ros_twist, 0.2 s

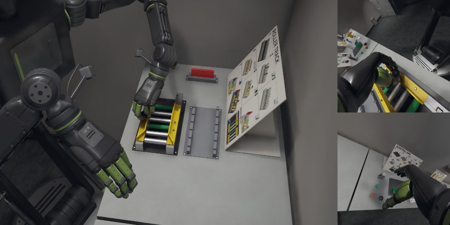R 487 -229 373, 0 0 -100, 100 0 0, 96, tips 15 -12 123, 21 106 124, 4 106 125, -13 107 122, -28 104 102. L 302 213 82, -1 0 -100, 12 99 -1, 21, tips 16 -29 124, 24 -65 125, 7 -65 126, -10 -40 60, -21 -39 55. Base. Camera 807 -579 991, -33 64 -70, 88 47 1

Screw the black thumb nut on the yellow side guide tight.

right_twist: {linear: {x: 0.000, y: 0.000, z: 0.000}, angular: {x: 0.00, y: 0.00, z: 0.00}}
right_gripper: {position: 0.096}
right_thumb: {thumb_x: 0.000, thumb_y: 0.000, thumb_z: 0.000}
right_index: {index_x: 0.000, index_y: 0.000, index_z: 0.000}
right_middle: {middle_x: 0.000, middle_y: 0.000, middle_z: 0.000}
right_ring: {ring_x: 0.000, ring_y: 0.000, ring_z: 0.000}
right_little: {little_x: 0.000, little_y: 0.000, little_z: 0.000}
left_twist: {linear: {x: 0.003, y: -0.003, z: 0.001}, angular: {x: -0.02, y: -0.04, z: -1.86}}
left_gripper: {position: 0.006}
left_thumb: {thumb_x: 0.000, thumb_y: -0.005, thumb_z: -0.003}
left_index: {index_x: 0.000, index_y: 0.000, index_z: 0.000}
left_middle: {middle_x: 0.000, middle_y: 0.000, middle_z: 0.000}
left_ring: {ring_x: 0.000, ring_y: -0.002, ring_z: -0.005}
left_little: {little_x: -0.004, little_y: 0.000, little_z: -0.005}
cmd_vel: {linear: {x: 0.000, y: 0.000}, angular: {z: 0.00}}
